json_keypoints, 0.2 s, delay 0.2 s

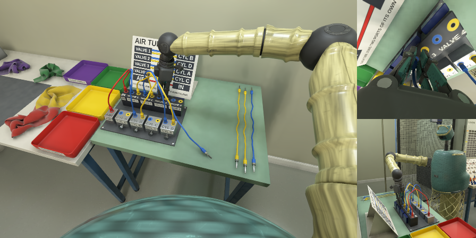R 749 89 931, -3 17 -98, -98 -19 0, 12. Camera 127 1 1449, 66 1 -76, 2 -100 0
{"arm": {"points": [752.7, 68.5, 1049.0, 764.9, 92.5, 930.9, 733.1, 86.4, 930.8]}}

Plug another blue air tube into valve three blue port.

{"arm": {"points": [752.9, 71.0, 1035.4, 758.9, 93.0, 917.2, 739.3, 89.3, 917.1]}}
